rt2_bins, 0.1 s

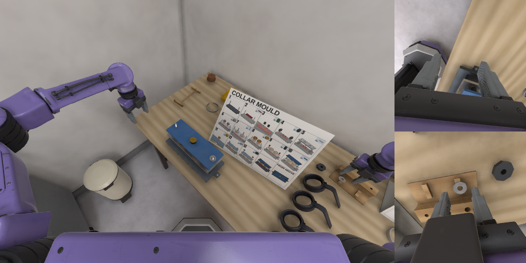R 345 -660 859, 0 0 -100, 82 58 0, 40. L 586 264 982, 0 0 -100, 83 -55 0, 66. Base. Head 0 55. Camera 122 0 1512, 57 0 -82, 0 -100 0

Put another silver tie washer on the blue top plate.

0 128 128 122 128 128 128 146 128 128 128 128 128 128 76 128 128 128 128 128
